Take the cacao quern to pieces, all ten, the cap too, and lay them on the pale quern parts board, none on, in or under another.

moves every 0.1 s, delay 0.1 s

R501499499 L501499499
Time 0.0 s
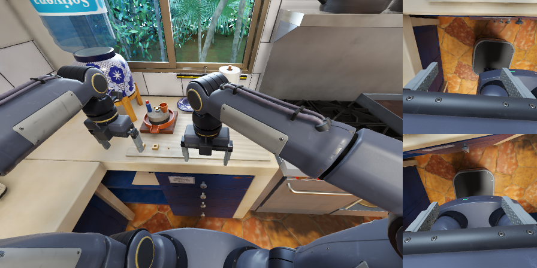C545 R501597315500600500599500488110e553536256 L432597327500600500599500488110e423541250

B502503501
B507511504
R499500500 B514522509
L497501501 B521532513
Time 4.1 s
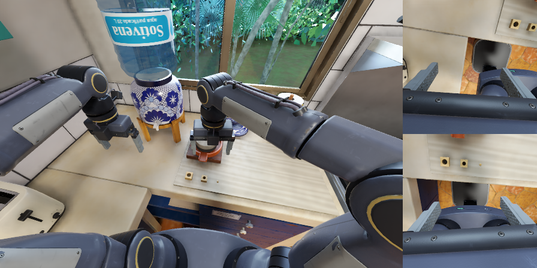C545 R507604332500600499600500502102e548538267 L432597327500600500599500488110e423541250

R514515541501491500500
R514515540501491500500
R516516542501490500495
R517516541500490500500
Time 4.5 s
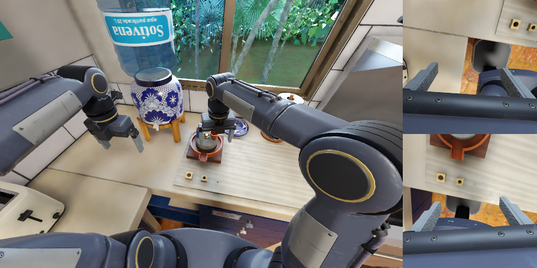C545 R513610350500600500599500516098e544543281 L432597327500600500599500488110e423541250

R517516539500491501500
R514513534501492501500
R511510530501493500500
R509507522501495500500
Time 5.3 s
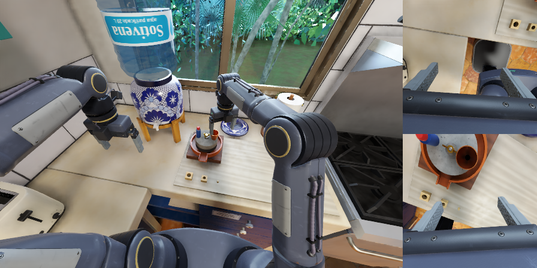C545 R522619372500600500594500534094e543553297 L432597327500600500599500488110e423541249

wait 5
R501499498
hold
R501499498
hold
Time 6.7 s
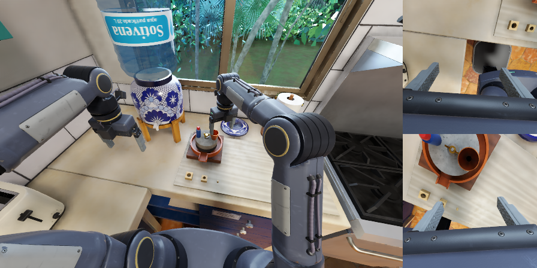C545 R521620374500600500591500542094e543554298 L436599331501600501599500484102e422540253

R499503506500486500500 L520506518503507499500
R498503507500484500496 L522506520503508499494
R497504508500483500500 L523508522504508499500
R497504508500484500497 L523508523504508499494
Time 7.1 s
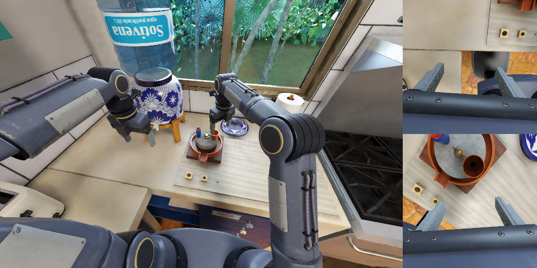C545 R520621377500600500579500562087e543557302 L444602340502600506596499473090e421541261

R498504508500484500500 L522508523504508498500
R499503508501484500500 L521507523504508498494
R499503508501483500500 L521507523503508499500
R498503509500483501496 L522507524503508499494
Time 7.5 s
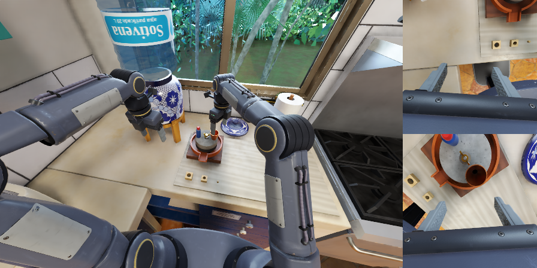C545 R519623381500600500561500579084e542560306 L453605350505599510592499462078e422542272

R497504508500484500500 L523507523504508499500
R497503507500484500497 L523507522504508499494
R497503507500484500500 L522507521504508499500
R499503508500484500500 L522507521504507498496
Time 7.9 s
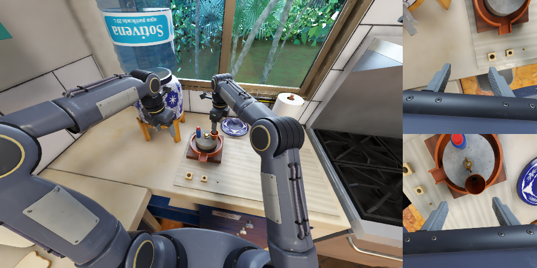C545 R518625385500600500540500591077e541565310 L463609361508599514587500451066e423543282

R498503506500485500500 L520506519503507498500
R498502504501488500500 L517504515503506499500
R499501502501491500500 L513503511502505500500
R500500501500494500497 L509501508502503500500
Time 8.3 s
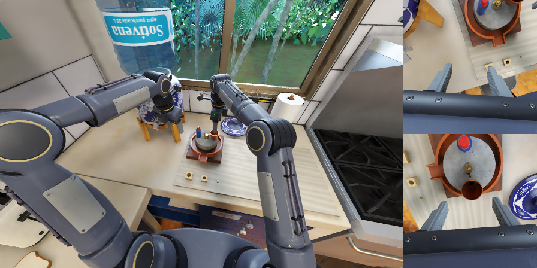C545 R517626387500600500524500597077e541568312 L469611367511598516583500444062e425545288

R500500500500497500500 L505500504
L502499500501500499497
L501500498500500500497
hold
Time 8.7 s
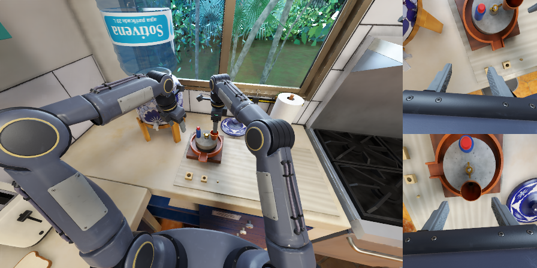C545 R517626388500600500520500598074e541569313 L471612369512598517582501442062e426546291

hold
L500499499
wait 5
L501498498
hold
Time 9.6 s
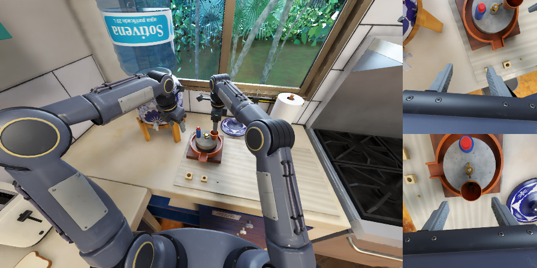C545 R517626388500600500520500598074e540569313 L471612369511598517582501442059e426546291

R501499499
hold
hold
R500505499
R499511500500500500494
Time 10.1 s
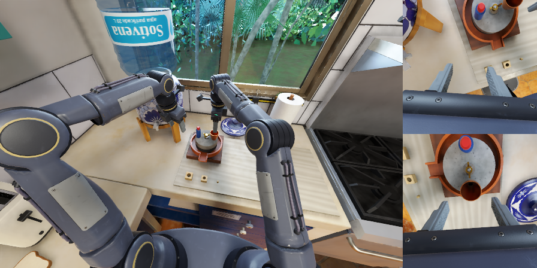C545 R517626388500600500520500598074e540569313 L471611369511598517582501442059e426546291

R497519501
R496525501
R498528501500499501500
R500526500
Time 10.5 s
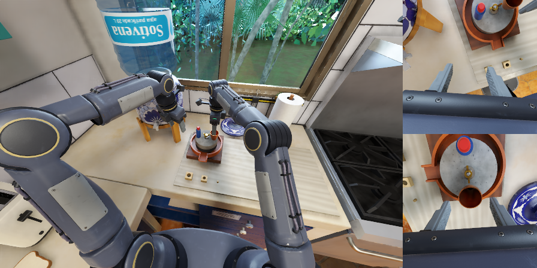C545 R515634389500600500520500598068e540571314 L471611369511598517582501442059e426546291

R501519499e497504502
R501511499e496502501
R500504499e498501501 L500499498
Re500502501
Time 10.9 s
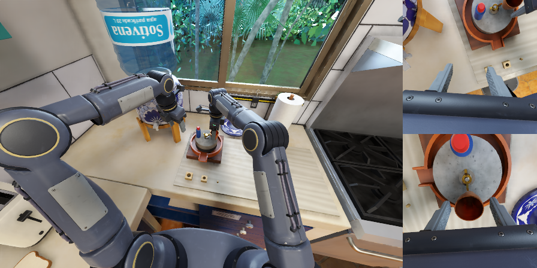C545 R515643389500600500519501598068e539572315 L471611369511598517582501442059e426546291

hold
R501499498
hold
hold
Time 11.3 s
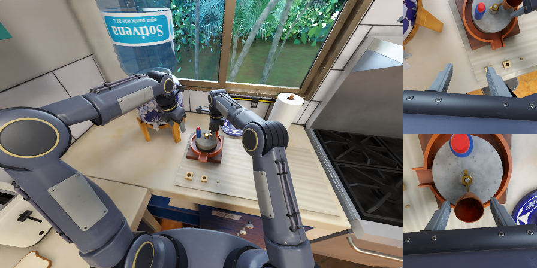C545 R515643389500600500519501598068e540572315 L471611369511598517582501442059e426546291

R500499499500500500494
hold
hold
R501500499501500500494
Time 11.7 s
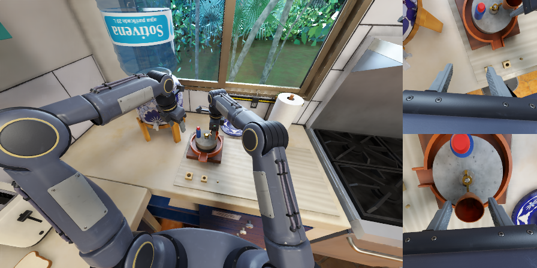C545 R515643389500600499519501598062e539572315 L471611369511598517582501442059e426546291

hold
R501499498500500500494
hold
R500499499500500500494
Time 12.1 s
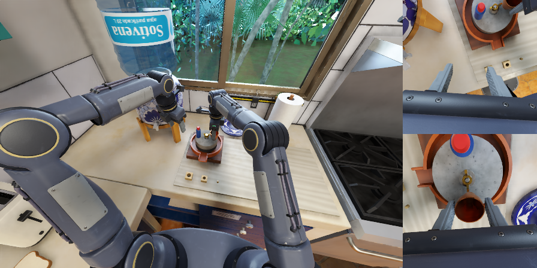C545 R515643389500600500519500598051e540572315 L471611369511598517582501442059e426546291

hold
R501499499500500500494
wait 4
R500498499
R501495499
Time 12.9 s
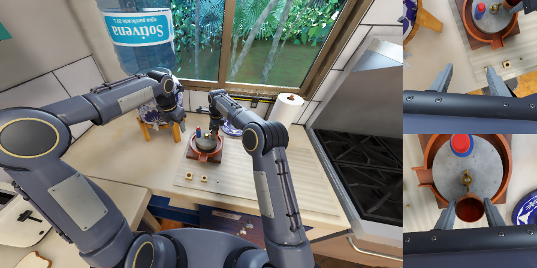C545 R515643389500600500519500598048e539572315 L471611369511598517582501442059e426546291

R501493499
R501493499
R500493499
R500493499
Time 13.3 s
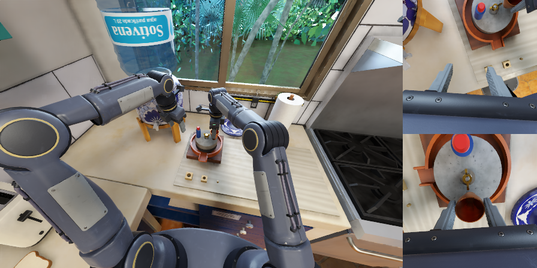C545 R515641389500600499519501598048e539572315 L471611369511598517582501442059e426546291

R501493500501501500500
R501493500
R501493500
R501493500
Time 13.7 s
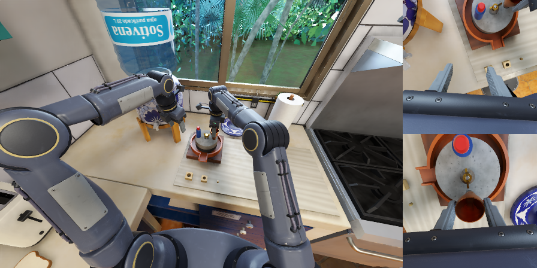C545 R515638389500600500520500598048e539571315 L471611369511598517582501442059e426546291

R501494499
R501495499
hold
R501499498
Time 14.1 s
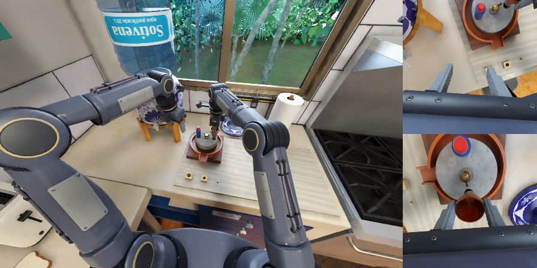C545 R515636390500600500520500598048e539571314 L471611369511598517582501442059e426546291

hold
hold
hold
R504493495500500499500 L502500502499499500500
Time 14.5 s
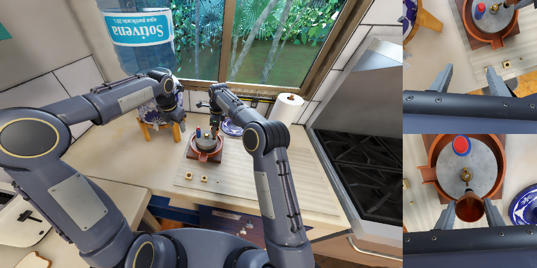C545 R516636389500600500520500598048e539571314 L471611369511598517582501442059e426546291

R508487489 L504501506499499501497
R511489480 L506502510498498501500
R513494471 L507501513498497501500
R511499462 L509502516497497502500
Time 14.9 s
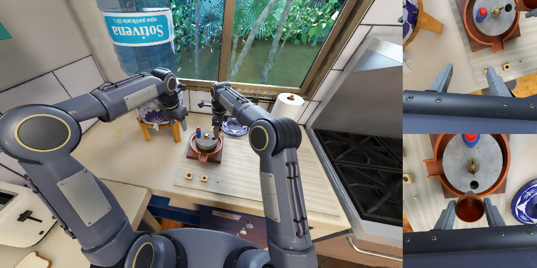C545 R519633382501600500520499598048e544562308 L473612373510598514583500445056e428548296

R508503458 L509502518497497503494
R501507458 L509503517497497502500
R495509458 L510503516497496502500
R488510460 L512504514497496502500
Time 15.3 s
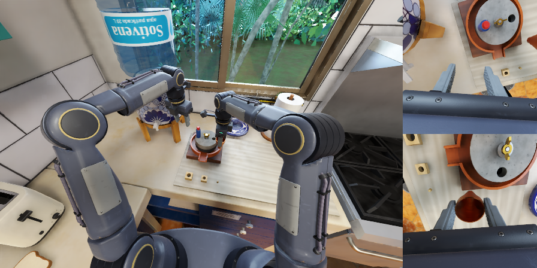C545 R520635367501600501520499598048e548553298 L476613380506599510586500448050e433552305

R484511462 L515505513497497502496
R480512461 L517506512498498501500
R479512462 L517505511498498501500
R475512466 L518504511498497502500
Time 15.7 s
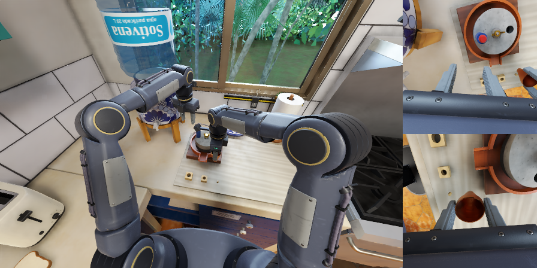C545 R512641348501600501520499598048e548547288 L484616387504600506588500452046e443558315

R471511475 L517504511497497502495
R465510485 L516505510497498501500
R460509493 L515507509498498501500
R457508498 L513510506499498501500
